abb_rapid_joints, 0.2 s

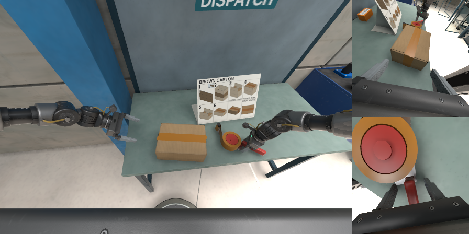R joints 78 53 -124 88 -37 -2 -114, 479 -415 869, 10 15 -98, 85 -53 0, 70. L joints 85 55 -121 104 -13 24 -124, 481 202 1039, 5 -82 -57, -100 -6 0, 110. Torso joints 898. Base. Head 0 52. Camera 126 0 1588, 62 0 -78, 0 -100 0
T_ROB_R: MoveAbsJ [77.6,52.8,-123.8,88.4,-36.6,-2.5,-113.6], vmax, fine, tool0;
T_ROB_R: g_MoveTo 70.1;
T_ROB_L: MoveAbsJ [84.6,55.2,-120.9,104.3,-12.6,23.9,-124.5], vmax, fine, tool0;
T_ROB_L: g_MoveTo 110.0;
Set_torso [898.5];
Set_base [0.0,0.0,0.0];
Set_head [0.0,51.5];

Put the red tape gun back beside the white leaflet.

T_ROB_R: MoveAbsJ [77.5,52.9,-123.8,88.5,-36.5,-2.5,-113.6], vmax, fine, tool0;
T_ROB_R: g_MoveTo 30.1;
T_ROB_L: MoveAbsJ [84.6,55.2,-120.9,104.4,-12.6,23.8,-124.5], vmax, fine, tool0;
